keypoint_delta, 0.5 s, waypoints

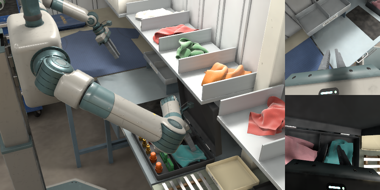R 202 1166 1223, 40 92 -3, 29 -16 -94, 41. L -176 1031 1861, 50 86 -8, -16 0 -99, 22. Base. Camera 1191, -1 58 82, 100 2 0

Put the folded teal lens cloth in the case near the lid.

R500500500503498489496501510 L500500500 B500500500
